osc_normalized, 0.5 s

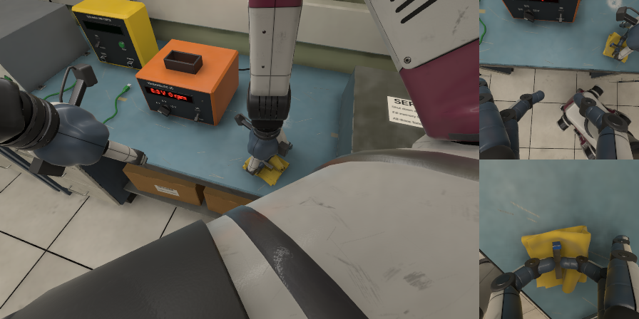R 395 -245 10, 5 -10 -99, 38 -92 11, 5, tips 0 -14 129, 23 87 141, 0 9 130, -23 88 141. L 427 46 192, 30 -32 -90, -72 -69 1, 45, tips 0 32 145, 23 -103 129, 0 -31 147, -23 -100 131. Camera 125 -33 505, 52 -26 -82, -45 -89 0

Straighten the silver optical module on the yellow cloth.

[-0.002, 0.002, 0.001, 0.000, 0.000, 0.000, 0.65, 0.000, -0.065, 0.018, 0.000, 0.066, -0.058, 0.000, 0.105, 0.019, 0.000, 0.084, -0.065, 0.000, 0.000, 0.000, 0.000, 0.000, 0.000, 0.28, 0.000, 0.000, 0.000, 0.000, 0.000, 0.000, 0.000, 0.000, 0.000, 0.000, 0.000, 0.000]
